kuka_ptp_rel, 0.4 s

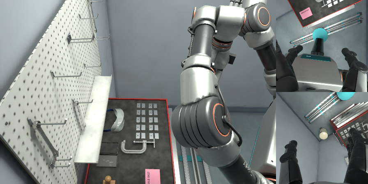R joints 135 -4 74 75 47 115 2, 425 -549 637, 0 0 -100, 0 100 0, 126, tips 0 -75 145, 23 74 147, 0 74 147, -23 74 147. L joints 138 10 -95 80 -44 102 -13, 374 -16 568, 1 2 -100, 8 -100 -2, 100, tips 0 61 145, 23 -102 129, 0 -57 147, -23 -102 129. Torso joints 880. Base. Camera 288 608 1088, 37 -60 -71, -85 -53 0

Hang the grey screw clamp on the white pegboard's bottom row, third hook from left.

R: PTP_REL {A1 0.02, A2 -0.08, A3 -0.03, A4 -0.13, A5 0.00, A6 0.13, A7 0.12}
L: PTP_REL {A1 -6.00, A2 1.46, A3 -5.38, A4 5.97, A5 -6.03, A6 -8.41, A7 3.51}
L: GRIP(73.0)
L: SET_thumb({thumb_x 0.0, thumb_y -7.4, thumb_z -0.9})
L: SET_middle({middle_x 0.0, middle_y 14.6, middle_z -8.3})
